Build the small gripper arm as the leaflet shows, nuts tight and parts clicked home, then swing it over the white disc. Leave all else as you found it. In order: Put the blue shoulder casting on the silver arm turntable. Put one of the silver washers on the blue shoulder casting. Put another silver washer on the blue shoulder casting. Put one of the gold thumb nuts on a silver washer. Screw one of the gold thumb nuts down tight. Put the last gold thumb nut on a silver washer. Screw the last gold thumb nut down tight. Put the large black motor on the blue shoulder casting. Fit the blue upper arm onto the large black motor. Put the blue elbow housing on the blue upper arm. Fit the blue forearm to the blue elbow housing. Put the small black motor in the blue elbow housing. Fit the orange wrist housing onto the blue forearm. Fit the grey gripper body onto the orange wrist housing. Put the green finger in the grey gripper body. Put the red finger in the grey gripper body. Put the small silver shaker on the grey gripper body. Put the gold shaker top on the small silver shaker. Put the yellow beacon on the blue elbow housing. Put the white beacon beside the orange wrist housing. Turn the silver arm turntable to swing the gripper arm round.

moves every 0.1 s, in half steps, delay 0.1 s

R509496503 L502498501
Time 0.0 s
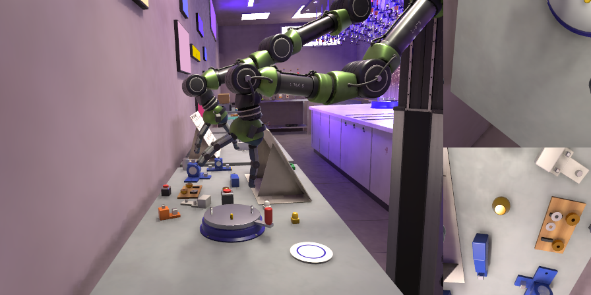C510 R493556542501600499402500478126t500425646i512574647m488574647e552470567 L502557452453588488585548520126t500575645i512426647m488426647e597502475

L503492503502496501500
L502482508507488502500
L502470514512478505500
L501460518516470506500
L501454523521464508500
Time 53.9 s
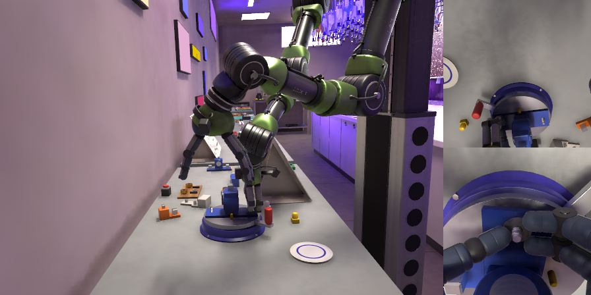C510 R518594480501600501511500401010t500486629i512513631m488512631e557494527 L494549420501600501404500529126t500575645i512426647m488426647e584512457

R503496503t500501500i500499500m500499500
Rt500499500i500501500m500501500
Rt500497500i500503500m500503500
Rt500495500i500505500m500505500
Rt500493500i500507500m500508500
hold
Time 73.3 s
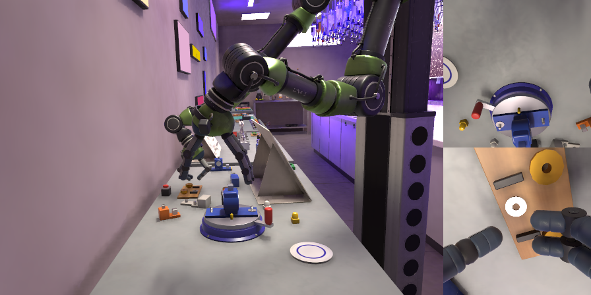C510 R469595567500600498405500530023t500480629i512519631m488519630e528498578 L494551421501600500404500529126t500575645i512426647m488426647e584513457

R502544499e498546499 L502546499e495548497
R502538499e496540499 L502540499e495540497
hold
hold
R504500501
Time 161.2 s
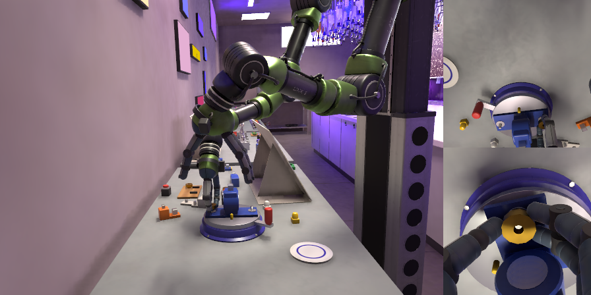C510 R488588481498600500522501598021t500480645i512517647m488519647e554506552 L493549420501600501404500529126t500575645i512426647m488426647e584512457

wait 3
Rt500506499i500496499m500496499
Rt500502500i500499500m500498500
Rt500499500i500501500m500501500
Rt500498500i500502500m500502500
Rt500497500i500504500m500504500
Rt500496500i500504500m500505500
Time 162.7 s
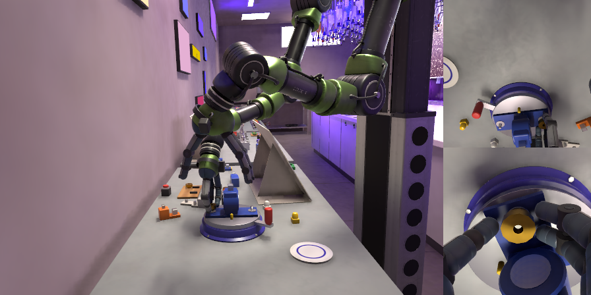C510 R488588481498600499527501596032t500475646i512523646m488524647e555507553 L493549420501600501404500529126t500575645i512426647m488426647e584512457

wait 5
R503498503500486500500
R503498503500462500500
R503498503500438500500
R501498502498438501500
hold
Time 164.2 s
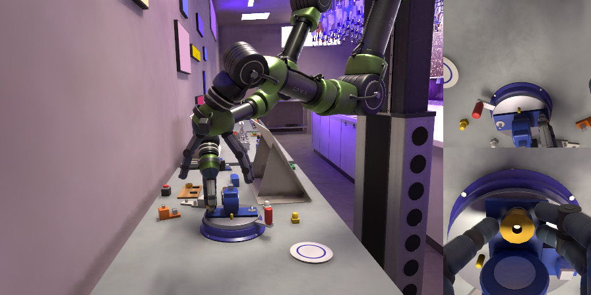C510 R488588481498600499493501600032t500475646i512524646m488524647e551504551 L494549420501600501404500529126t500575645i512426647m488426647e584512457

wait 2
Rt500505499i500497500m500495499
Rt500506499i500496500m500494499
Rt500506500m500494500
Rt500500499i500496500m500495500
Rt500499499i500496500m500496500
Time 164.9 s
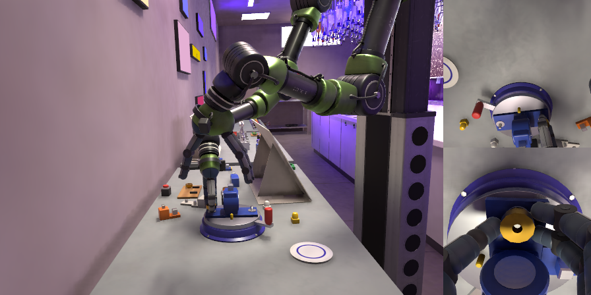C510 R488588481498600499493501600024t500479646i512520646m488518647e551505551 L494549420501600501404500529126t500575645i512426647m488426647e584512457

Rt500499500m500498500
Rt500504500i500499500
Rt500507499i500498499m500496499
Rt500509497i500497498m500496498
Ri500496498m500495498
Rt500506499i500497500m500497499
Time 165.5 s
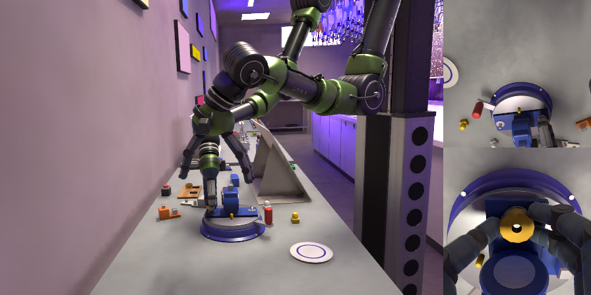C510 R488588481498600499493501600022t500479646i512518646m488517647e551505551 L494549420501600501404500529126t500575645i512426647m488426647e584512457

Rt500505499i500497500
hold
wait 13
R501498502500514500500
R501498502500538500500
R501498504500562500500
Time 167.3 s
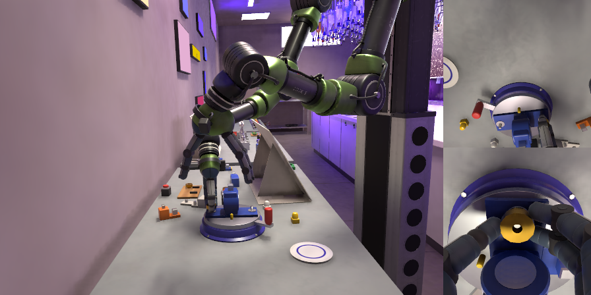C510 R488588481498600499496501600022t500479646i512518647m488517647e551505551 L493549420501600501404500529126t500575645i512426647m488426647e584512457

R503498503500562500500
R502498501498542501500
Rt500507498i500497499m500496499
Ri500496499m500495499
Rt500507498
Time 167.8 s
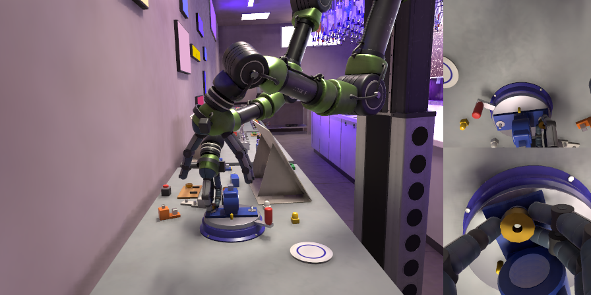C510 R488588481498600499527501596022t500479646i512518647m488517647e556507553 L494549420501600501404500529126t500575645i512426647m488426647e584512457

hold
Rt500505499i500497499m500496499
Rt500502500i500499500m500499500
Rt500499500i500501500m500501500
Rt500498500i500502500m500502500
Rt500496500i500503500m500503500
Rt500496500i500504500m500504500
Rm500506500
Rt500499500m500504500
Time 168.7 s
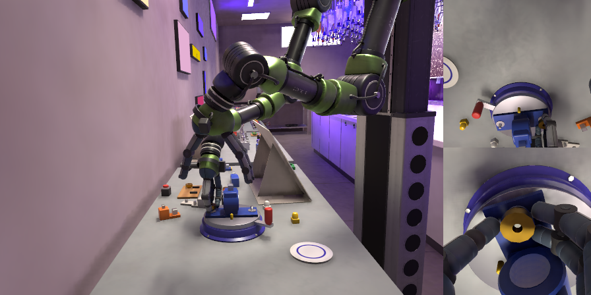C510 R488588481498600499527501596030t500475646i512522647m488521647e556508553 L493549420501600501404500529126t500575645i512426647m488426647e584512457

hold
hold
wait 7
R501498504500486500500
R501498504500462500500
R501498504500438500500
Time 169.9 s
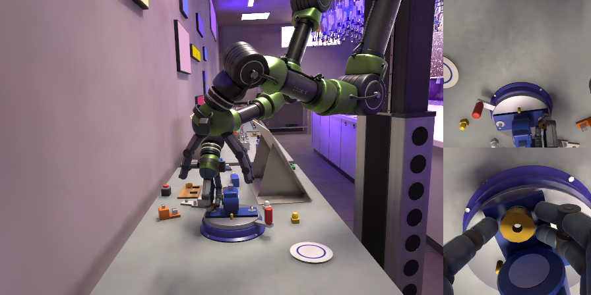C510 R488588481498600499524501597033t500474646i512524647m488524647e556507553 L494549420501600501404500529126t500575645i512426647m488426647e584512457

R501498502500424500500
R502498499499420498500
R500496500498418499500
R502496501498432499500
hold
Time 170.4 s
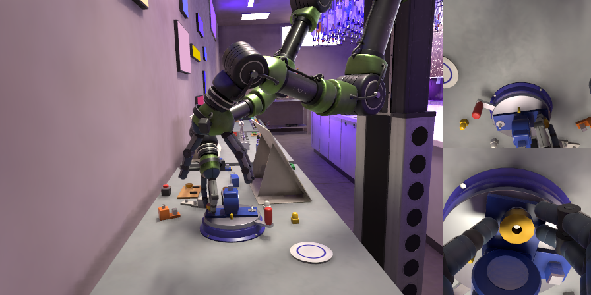C510 R488588481499600499471501596033t500474646i512524647m488524647e547502549 L493549420501600501404500529126t500575645i512426647m488426647e584512457

R503496503500480500500
hold
hold
hold
hold
hold
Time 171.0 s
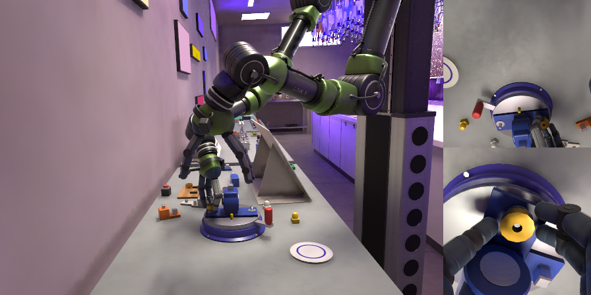C510 R488588481499600498459501591033t500474646i512524647m488524647e544499547 L494549420501600501404500529126t500575645i512426647m488426647e584512457

Rt500506500i500494500m500494500
hold
R503498503t500506500m500494500
Rt500501499i500494499m500494499
Ri500499499m500494499
Rt500504499i500498499m500497499
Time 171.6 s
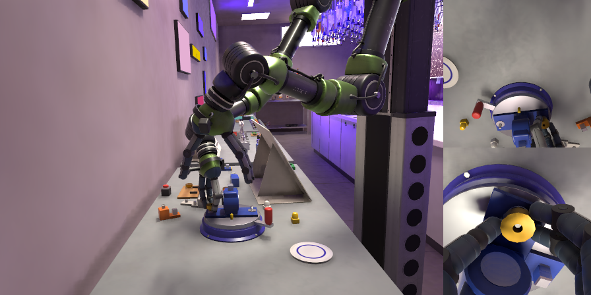C510 R488588481499600498459501591023t500478646i512519647m488518647e544499547 L494549420501600501404500529126t500575645i512426647m488426647e584512457

Rt500508498i500496499m500496499
Rt500510497i500494498m500495498
Rt500507498i500496499m500496498
Rt500507498
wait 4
Ri500495499
Rt500508498
hold
Rm500495499
hold
hold
hold
Rm500495498
hold
Ri500494498
Rt500509497
hold
hold
R501498504500514500500
R501498504500540500500
R501498502500562500500
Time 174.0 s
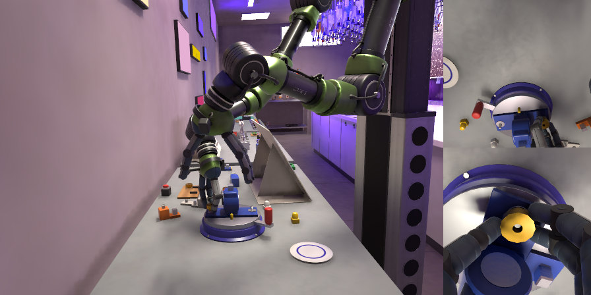C510 R488588481499600499466501594021t500479646i512518647m488517647e545500547 L493549420501600501404500529126t500575645i512426647m488426647e584512457

R502498501500576500500
R502498501498580501500
R502498501498582501500
R501498502498568501500
hold
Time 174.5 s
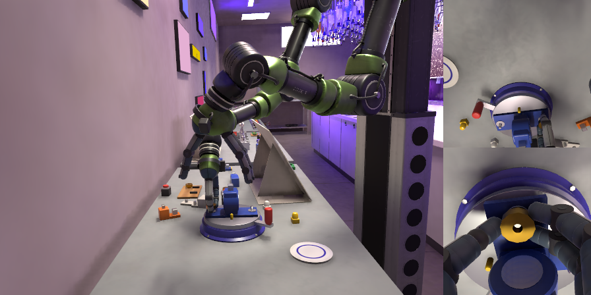C510 R488588481499600499519501598021t500480646i512518647m488517647e554507552 L493549420501600501404500529126t500575645i512426647m488426647e584512457

R502498501499520502500
hold
hold
R501498504500500500500
Rt500506499i500495499m500495499
Rt500502500i500498500m500498500
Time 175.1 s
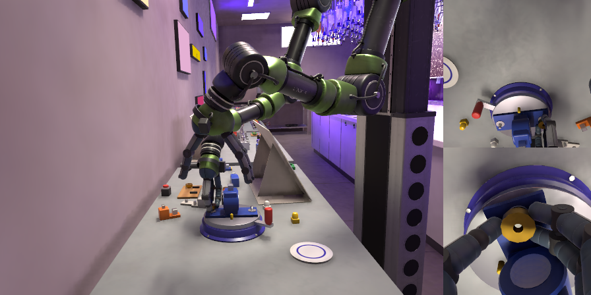C510 R488588481498600499527502596022t500479646i512519647m488517647e556507553 L493549420501600501404500529126t500575645i512426647m488426647e584512457

Rt500499500i500501500m500501500
Rt500498500i500502500m500502500
Rt500497500i500504500m500504500
Rt500496500i500504500m500505500
hold
Rt500499500m500503500
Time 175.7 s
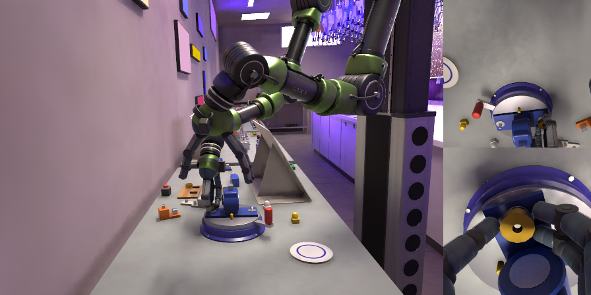C510 R488588481498600499527501596031t500475646i512523647m488522647e556507553 L493549420501600501404500529126t500575645i512426647m488426647e584512457

R502498501
hold
Rt500500499
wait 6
Rt500504500i500494499m500494499
hold
Rt500504501i500494500m500494500
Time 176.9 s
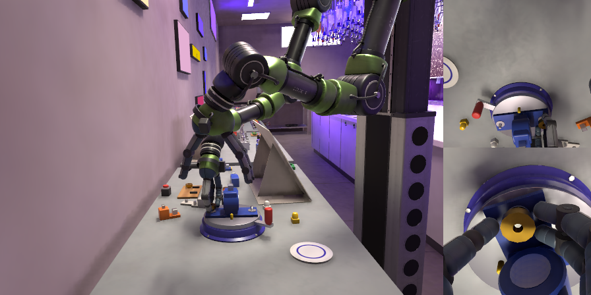C510 R488588481498600499527502596028t500476645i512521647m488521647e556507553 L493549420501600501404500529126t500575645i512426647m488426647e584512457

Rt500504500i500495500m500495500
Rt500499500i500501500m500495500
Rt500502499i500498499m500499499
Rt500506498i500496498m500497498
hold
Rt500505499i500496499m500497499
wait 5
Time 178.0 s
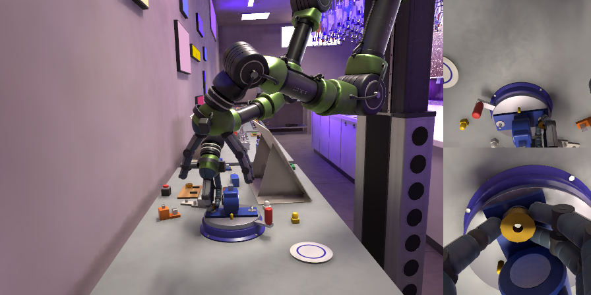C510 R488588481498600499527501596024t500478646i512519647m488518647e556507553 L494549420501600501404500529126t500575645i512426647m488426647e584512457

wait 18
Rt500502500i500498500m500498500
Rt500499500i500499500m500499500
Rt500498500i500502500m500502500
Rt500497500i500503500m500503500
Rt500497500i500504500m500504500
Rm500504500
Rm500503500
Ri500501500m500502500
hold
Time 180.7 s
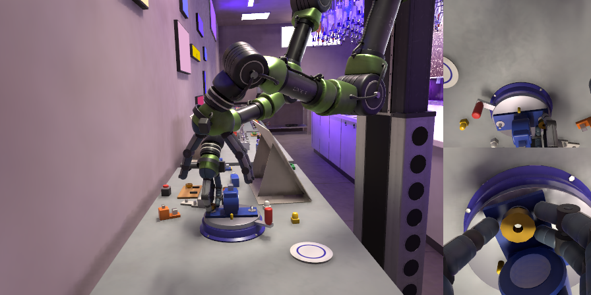C510 R488588481498600499527502596032t500475646i512523647m488523647e556507553 L493549420501600501404500529126t500575645i512426647m488426647e584512457

Rm500501500
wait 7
R502498501500486500500
R503498503500462500500
R501498502500438500500
R501498502500424500500
R501498502500420500500
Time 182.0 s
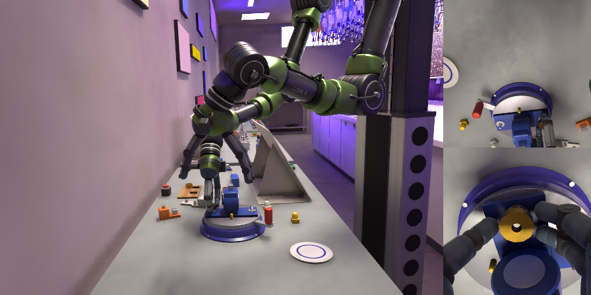C510 R488588481498600499505501600032t500475646i512524647m488524647e552505551 L494549420501600501404500529126t500575645i512426647m488426647e584512457

R501498502498418501500
R502496501498432501500
hold
R502496501500480500500
hold
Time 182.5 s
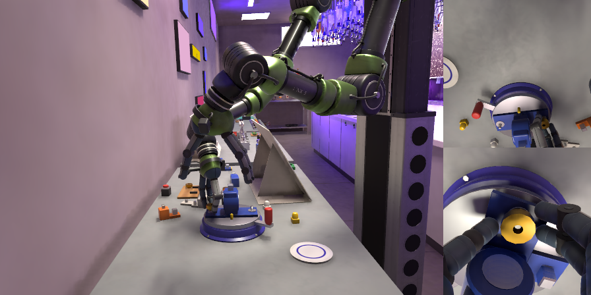C510 R488588481498600498460501592032t500475646i512524647m488524647e544500547 L493549420501600501404500529126t500575645i512426647m488426647e584512457

hold
hold
hold
hold
R503498503t500506500i500494500m500495500
hold
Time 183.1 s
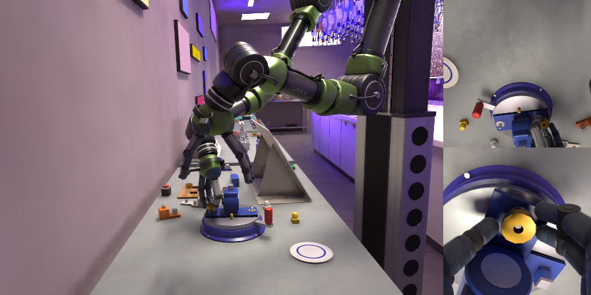C510 R488588481499600498459501591030t500476646i512523647m488523647e544499546 L493549420501600501404500529126t500575645i512426647m488426647e584512457

Rt500506500i500494500m500495500
Rt500501500i500494500m500495500
Rt500500499i500499499m500495500
Rt500504499i500497499m500498500
Rt500508498i500495498m500497499
Rt500510497i500493498m500496498
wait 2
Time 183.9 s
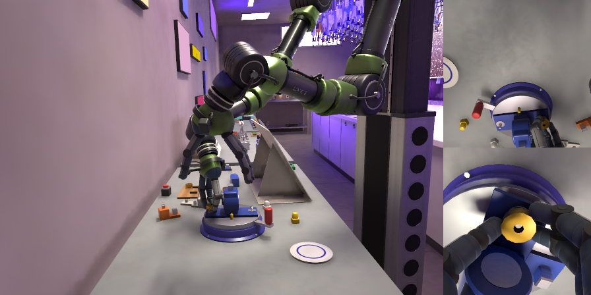C510 R488588481499600498459501591022t500480646i512519647m488518647e544499546 L493549420501600501404500529126t500575645i512426647m488426647e584512457

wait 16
R501498504500508500500
R501498502500520500500
R502498501500532500500
R503498503498538501500
R503498503498540501500
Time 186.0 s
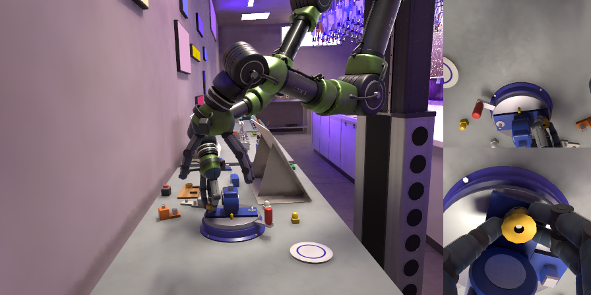C510 R488588481498600499472501596022t500480646i512518647m488519647e547501548 L494549420501600501404500529126t500575645i512426647m488426647e584512457

R503498503498540501500
R502498501500540500500
R502498501500540500500
R502498501499540498500
R503498503498542499500
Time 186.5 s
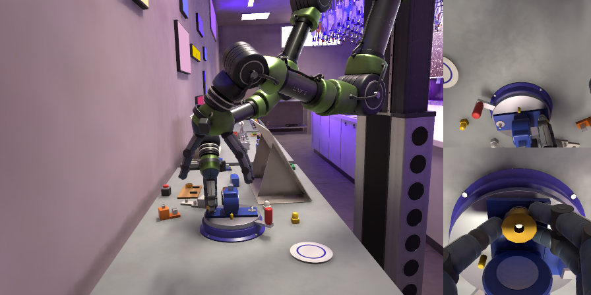C510 R488588481498600499500501600022t500480645i512518647m488519647e552505551 L493549420501600501404500529126t500575645i512426647m488426647e584512457

R503498503498542501500
R503498503500542500500
R503498503500534500500
hold
hold
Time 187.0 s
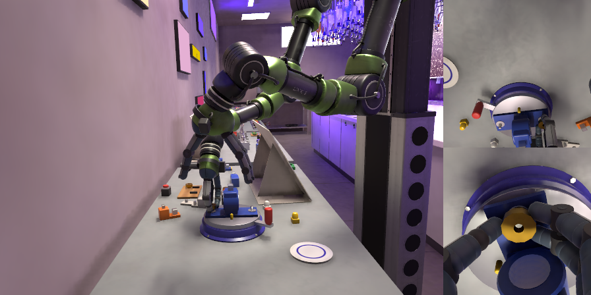C510 R488588481499600499525501597022t500480645i512518647m488519647e555507552 L493549420501600501404500529126t500575645i512426647m488426647e584512457

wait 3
Rt500504499i500497499m500497499
Rt500499500i500499500m500499500
Rt500498500i500502500m500502500
Rt500497500i500503500m500503500
R501498502t500497500i500504500m500505500
Rt500497500i500504500
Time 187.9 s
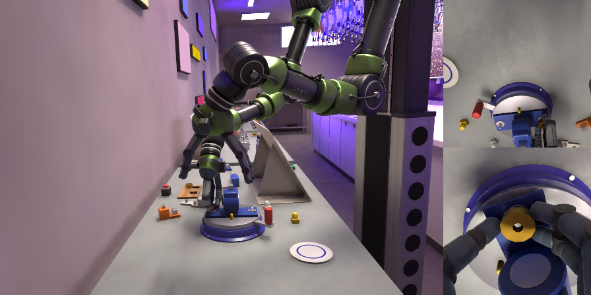C510 R488588481499600499527501596027t500477646i512521647m488520647e556507553 L494549420501600501404500529126t500575645i512426647m488426647e584512457

Rt500498500i500504500
R501498502i500502500
hold
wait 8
R503498503500486500500
R501498504500462500500
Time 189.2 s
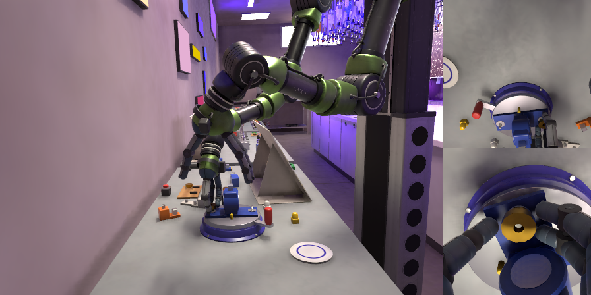C510 R488588481499600499527501596033t500475646i512524647m488524647e555507553 L493549420501600501404500529126t500575645i512426647m488426647e584512457

R501498504500440500500
R501496502498440501500
R501498502498458501500
hold
hold
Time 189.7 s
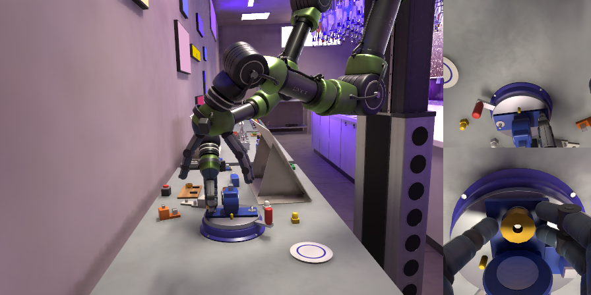C510 R488588481498600498496502600033t500475646i512524647m488524647e551505551 L493549420501600501404500529126t500575645i512426647m488426647e584512457

hold
hold
hold
hold
Rt500506500i500494500m500494500
hold
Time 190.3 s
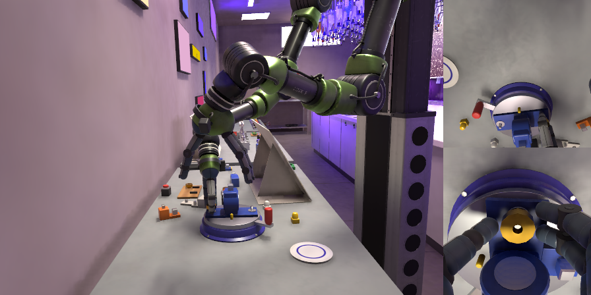C510 R488588481499600498492502600033t500475646i512524647m488524647e550504551 L494549420501600501404500529126t500575645i512426647m488426647e584512457

Rt500506500i500494500
Ri500493500m500494500
Rt500501499i500493499m500499499
Rt500504499i500497499m500497499
Rt500507498i500495498m500495498
R502498501i500496498m500496499
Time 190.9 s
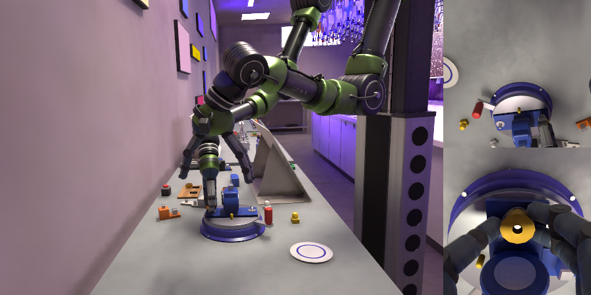C510 R488588481499600498493502600022t500479646i512517647m488518647e550504551 L493549420501600501404500529126t500575645i512426647m488426647e584512457

hold
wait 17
R503498503500514500500
R503498503500538500500
R503498503500562500500
R501498504500562500500
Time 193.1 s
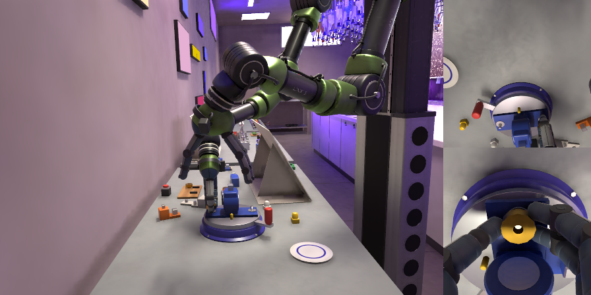C510 R488589481499600499504501600021t500480646i512518647m488518647e551505551 L493549420501600501404500529126t500575645i512426647m488426647e584512457

Rm500496499
R503498503500520500500t500507497i500495498m500495498
Rt500508497
hold
hold
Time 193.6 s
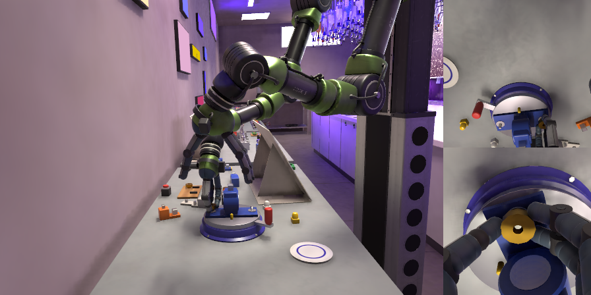C510 R488589481499600499527501596021t500480645i512517647m488518646e555507553 L493549420501600501404500529126t500575645i512426647m488426647e584512457

Rt500506498i500496499m500496499
Rt500502500i500499500m500499500
Rt500499500i500501500m500501500
Rt500498500i500502500m500502500
Rt500497500i500504500m500504500
Rt500496500i500505500m500505500
R501498502
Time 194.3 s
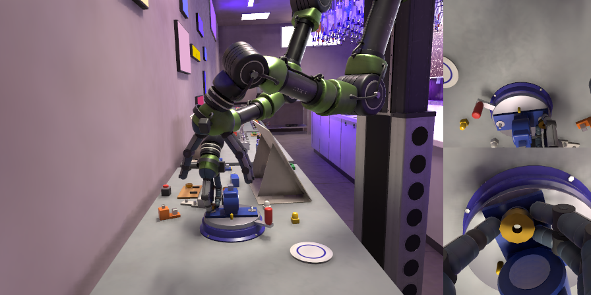C510 R488588481499600499527501596028t500476646i512521647m488522647e555507553 L494549420501600501404500529126t500575645i512426647m488426647e584512457

Ri500503500
hold
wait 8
R502498501500486500500
R503498503500462500500
R501498504500438500500
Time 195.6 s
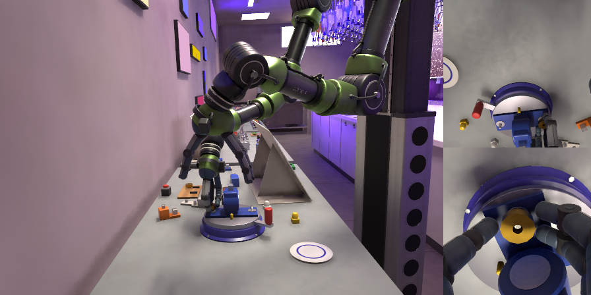C510 R488589481499600499524501597033t500474646i512524647m488524647e554507552 L494549420501600501404500529126t500575645i512426647m488426647e584512457

R501498502500424500500
R502498501498420501500
R502498499498418501500
R502496501498432501500
R502496501
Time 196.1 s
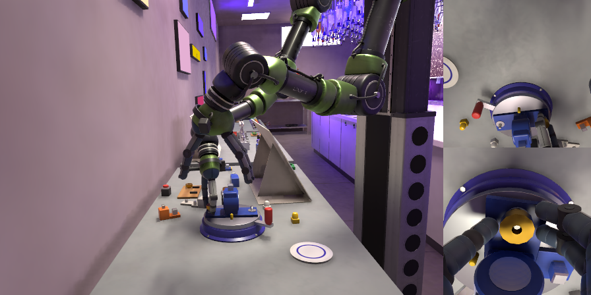C510 R488589481498600499477501597033t500474646i512524647m488524647e547502549 L493549420501600501404500529126t500575645i512426647m488426647e584512457

R503496503500480500500
hold
R501498504
hold
hold
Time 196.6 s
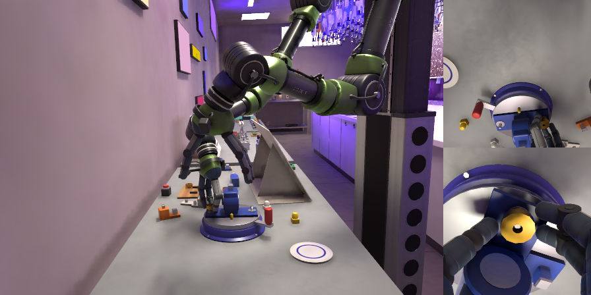C510 R488589481499600498459501591033t500474646i512524647m488524647e544499546 L494549420501600501404500529126t500575645i512426647m488426647e584512457

hold
hold
hold
Rt500506500i500494500m500495500
hold
Rt500506500i500494500m500495500
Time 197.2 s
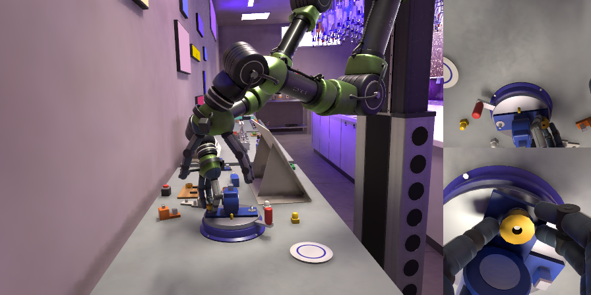C510 R488589481499600498459501591028t500477646i512522647m488522647e544499546 L493549420501600501404500529126t500575645i512426647m488426647e584512457

Rt500501500i500494500m500495500
Ri500497499m500495500
Rt500500499i500499499m500498500
Rt500506498i500496498m500498499
Rt500510497i500493498m500496498
Rm500495498
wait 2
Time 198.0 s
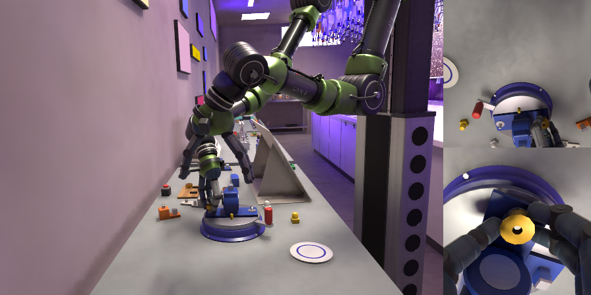C510 R488589481499600498459501591021t500480646i512518647m488517647e544499546 L493549420501600501404500529126t500575645i512426647m488426647e584512457

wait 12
R501496504500514500500
R501498504500540500500
R503498503500562500500
R503498503500576500500
R503498503498580499500
